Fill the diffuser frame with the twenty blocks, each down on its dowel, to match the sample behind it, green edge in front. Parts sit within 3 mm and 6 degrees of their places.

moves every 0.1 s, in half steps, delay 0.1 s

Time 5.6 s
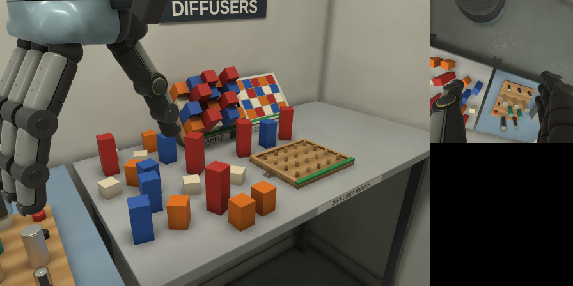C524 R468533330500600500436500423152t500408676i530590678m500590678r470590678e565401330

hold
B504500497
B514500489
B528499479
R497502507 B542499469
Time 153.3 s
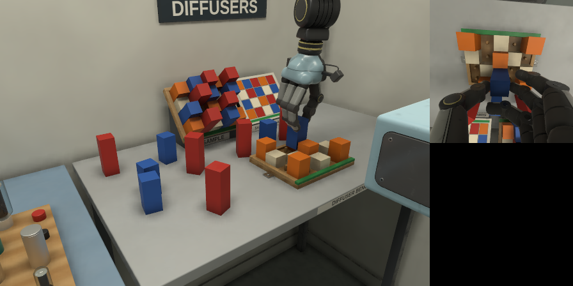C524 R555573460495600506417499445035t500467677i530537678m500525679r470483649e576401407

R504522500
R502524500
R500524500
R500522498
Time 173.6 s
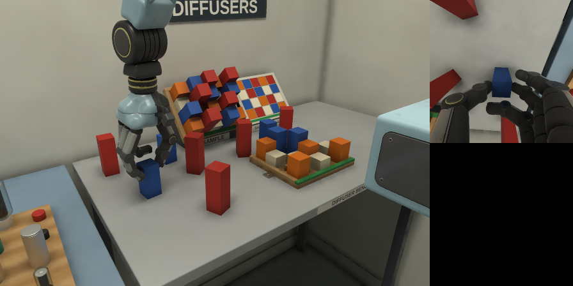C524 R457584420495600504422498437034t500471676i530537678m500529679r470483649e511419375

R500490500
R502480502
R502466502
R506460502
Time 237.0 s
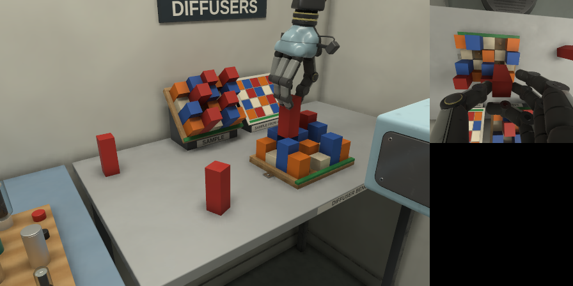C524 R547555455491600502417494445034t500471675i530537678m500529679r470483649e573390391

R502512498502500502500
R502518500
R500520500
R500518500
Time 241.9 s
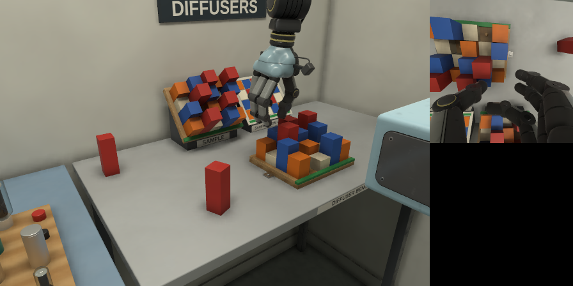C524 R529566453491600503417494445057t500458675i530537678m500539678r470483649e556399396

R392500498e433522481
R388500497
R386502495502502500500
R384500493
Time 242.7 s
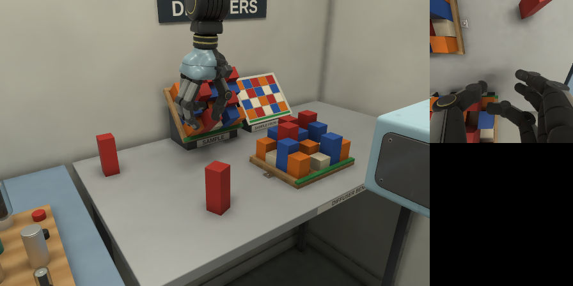C524 R483566451493600504415496447057t500458675i530537678m500539678r470483649e529410387

R390498491502502500500
R392498492
R390500489
R390502493500500500500
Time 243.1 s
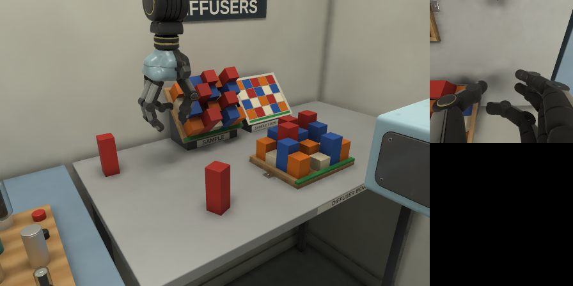C524 R461566450494600504415497448057t500458675i530537678m500539678r470483649e518417383

R390502497500502500500
R392502500502502500500
R398502496e449556486
R412502493e457550487
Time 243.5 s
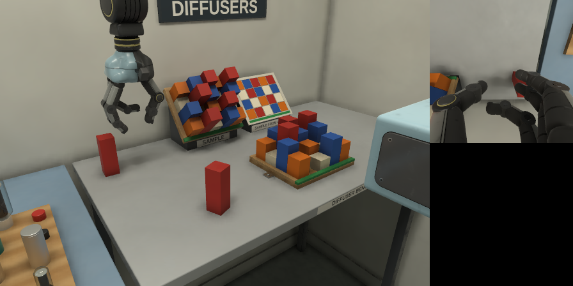C524 R438566449495600505414498449057t500458675i530537678m500539678r470483649e507429381

R430508493e465542491
R452520496e472538500
R468532499e478538504
R482540501500502500500e485534507
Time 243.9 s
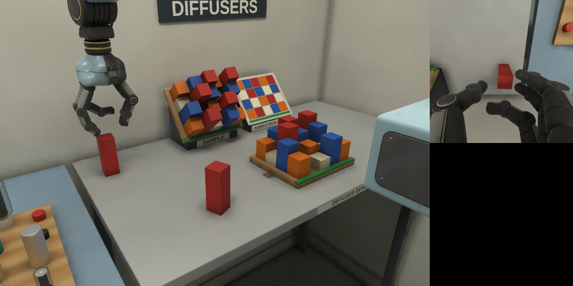C524 R424570448495600505414498449057t500458675i530537678m500539678r470483649e500438380

R492538501
R498532502
R502526500
R502514500
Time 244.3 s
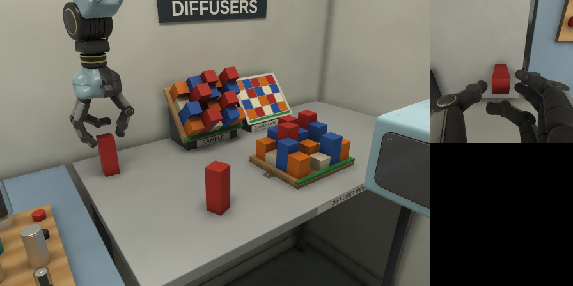C524 R423577448496600505414499450057t500458675i530537678m500539678r470483649e498443382

hold
hold
R500500500
Rt500510500m500491500
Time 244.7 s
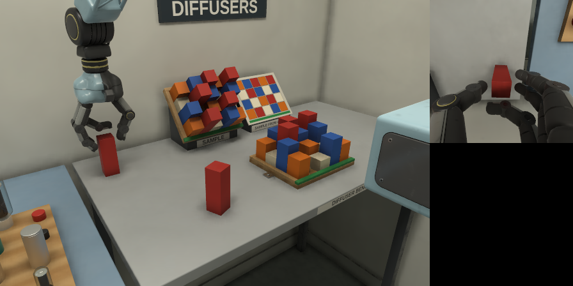C524 R423578448495600505414498450057t500458675i530537678m500539678r470483649e498443382

Rt500513500
Rm500492500
Rm500492500
hold
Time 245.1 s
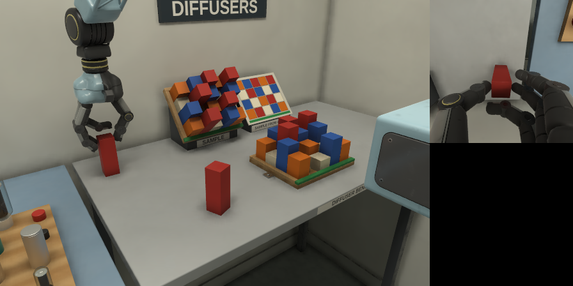C524 R423578448495600505414498450038t500469676i530537678m500530678r470483649e498443382

Rt500504501m500491500
Rt500506500m500490499
Rt500509500m500489498
Rt500511498m500487496
Rt500512497
Rt500513495
hold
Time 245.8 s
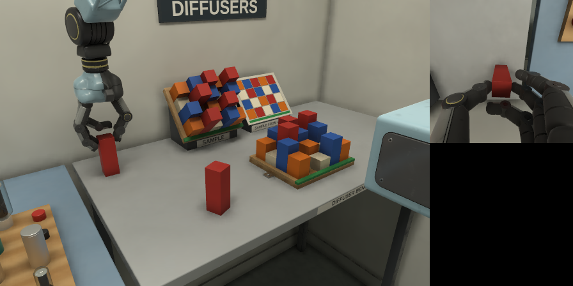C524 R423578448495600505414498450034t500470677i530537678m500528679r470483649e498443382

hold
R502492498
R502480498
R500462498
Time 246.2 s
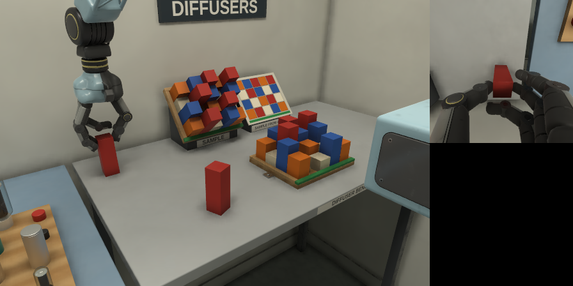C524 R423577448495600505414498450034t500473676i530537678m500530680r470483649e499441382

R500448500
R502434500
R506424500
R522426502
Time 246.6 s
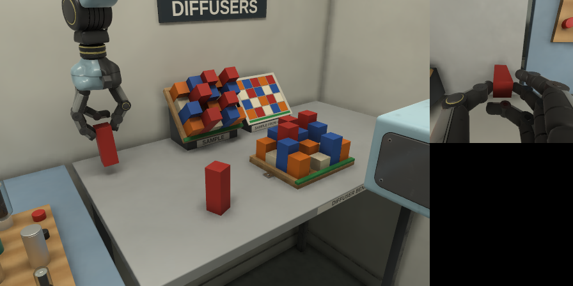C524 R424564447495600505414498449034t500473676i530537678m500530680r470483649e502434380

R538436503500498500500e529446486
R560454507
R574468506
R592480509
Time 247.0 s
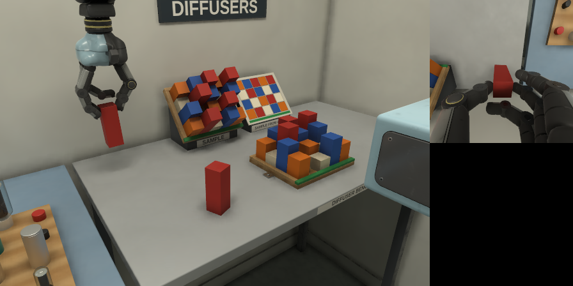C524 R432554448495600505414498449034t500473676i530537678m500530680r470483649e510423378

R602486510
R608490508
R608492504498498500500e554450502
R608492506
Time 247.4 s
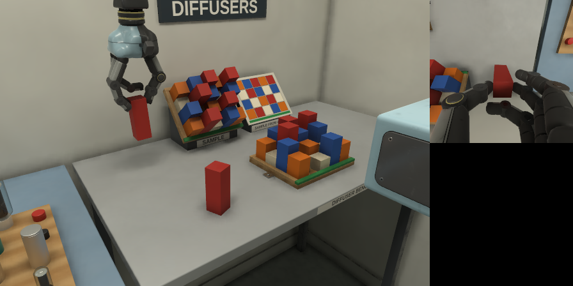C524 R453552450494600505414498449034t500473676i530537678m500530680r470483649e521411379

R608490510
R609488513
R610488511500498500500
R612486507
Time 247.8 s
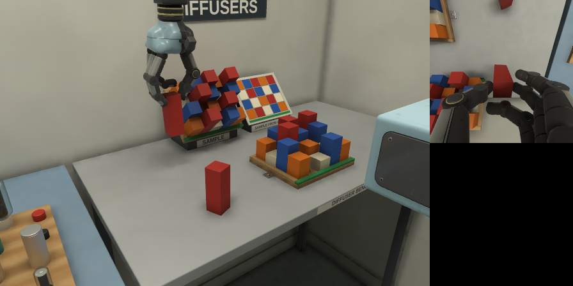C524 R475550452494600504415497448034t500473676i530537678m500530680r470483649e534402380

R612484505e560462501
R612484505498500500500e558466499
R610484505e556468498
R610486507498498500500e558472501
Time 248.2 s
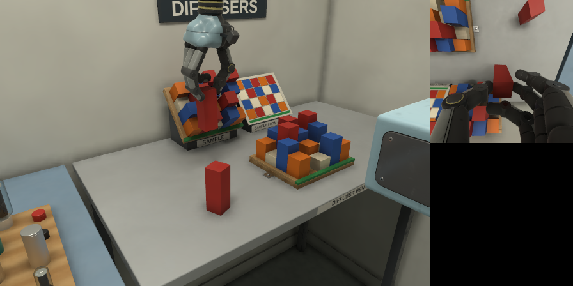C524 R498547453493600504415496447034t500473676i530537678m500530680r470483649e546395380

R608486506
R610490507
R610490509
R612490509
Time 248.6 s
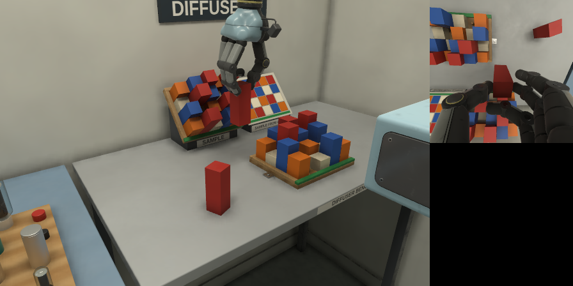C524 R520544454493600504416496446034t500473676i530537678m500530680r470483649e559389380

R612488509498498500500
R612488509
R610488507
R604490508e541488495
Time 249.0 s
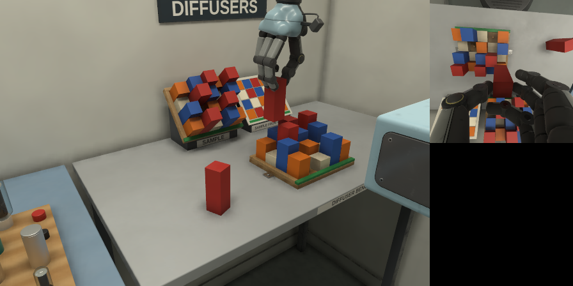C524 R543542456492600503416495445034t500473676i530537678m500530680r470483649e571386381

R600492506e534490497
R590494507
R578498504500498498500
R558510503
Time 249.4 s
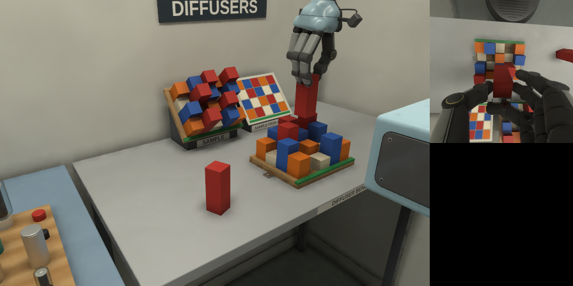C524 R563541457492600503417495445034t500473676i530537678m500530680r470483649e578384380

R540520505
R522536506
R510546503
R502542500
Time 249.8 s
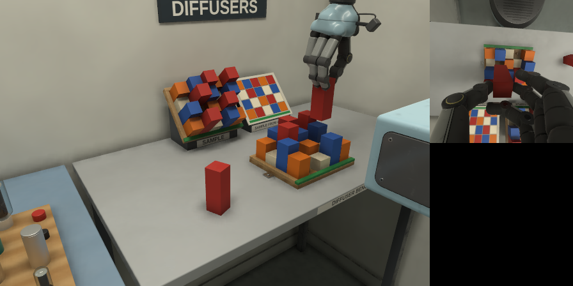C524 R570546458493600503417495444034t500473676i530537678m500530680r470483649e579386386

R502530498
R502516498
hold
hold
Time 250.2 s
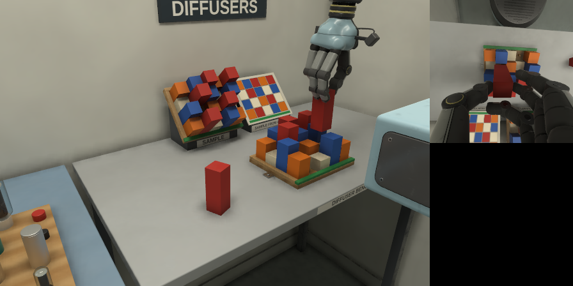C524 R571552458493600503417496445034t500473676i530537678m500530680r470483649e579388389

hold
hold
R500500500498500504500
R500502500498500506500
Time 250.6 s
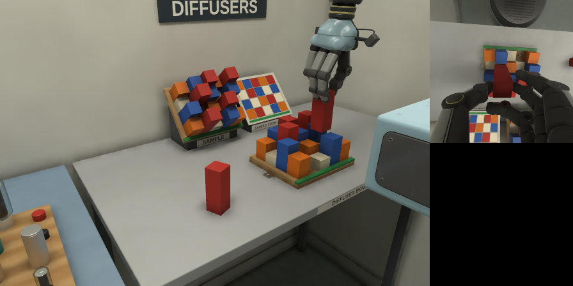C524 R570552458492600503417495445034t500473676i530537678m500530680r470483649e580388390

R502504498
R502504498
hold
R500500500
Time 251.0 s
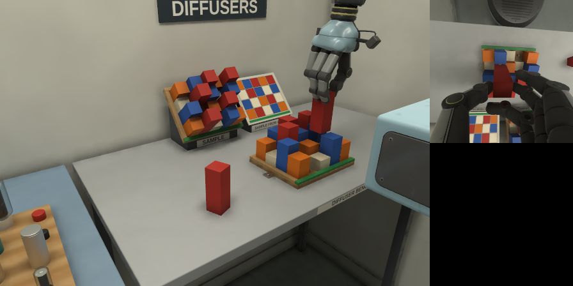C524 R571553458490600502417493445034t500473676i530537678m500530680r470483649e581388391

hold
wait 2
R502500500
R502504500
R502508502
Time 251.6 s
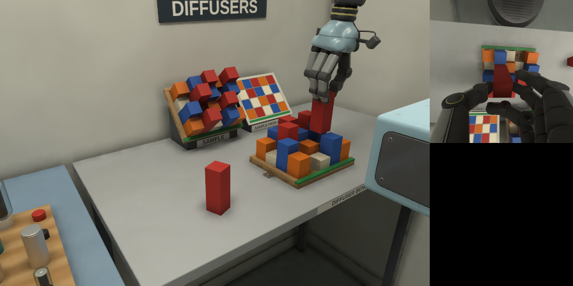C524 R571553458490600502417493445034t500473676i530537678m500530680r470483649e581389391

R500508502
R500506504
hold
hold
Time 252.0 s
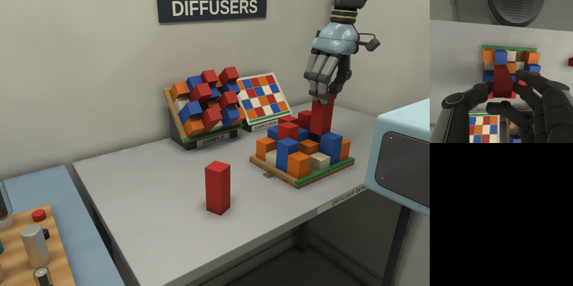C524 R571554458490600502417493444034t500473676i530537678m500530680r470483649e581389392

hold
R502508500
R502516500
R500522502500502500500
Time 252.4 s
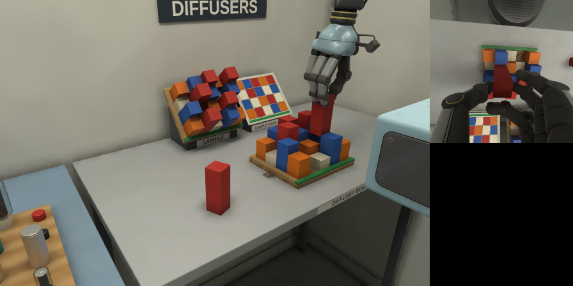C524 R571557458490600502417493445034t500473676i530537678m500530680r470483649e581390394

R500522502
R500518500
R500516500
R500516500
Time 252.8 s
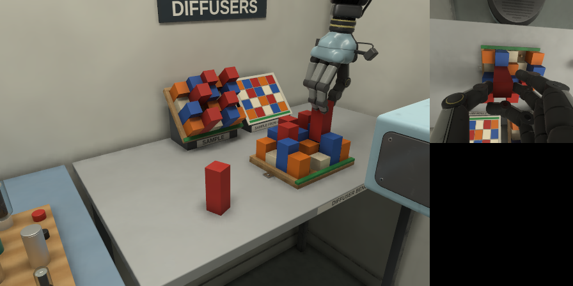C524 R571560459491600502417493445034t500473676i530537678m500530680r470483649e581392397

R500518498e495510514
R500518496e495508512
R498518494e499508510
R500514496502500500500e501506508
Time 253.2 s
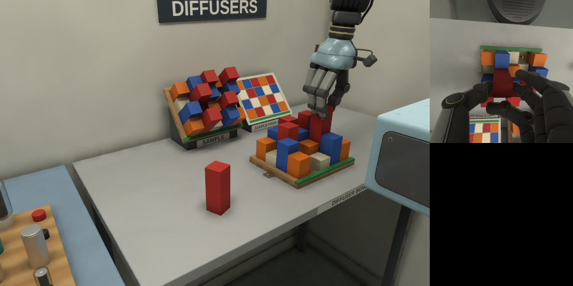C524 R571565458490600502417493445034t500473676i530537678m500530680r470483649e580394400

R500508498
hold
hold
R502498500
hold
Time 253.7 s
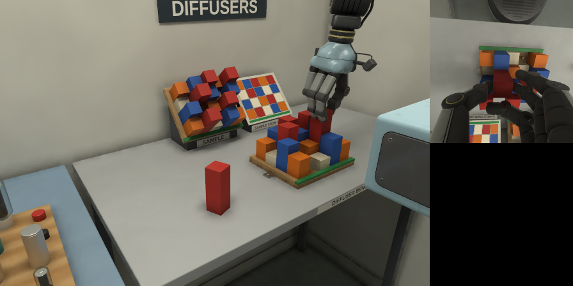C524 R571565458490600503417493445034t500473676i530537678m500530680r470483649e580395400

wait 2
R498500500
R498500498498498500500
R498506498
R500510500
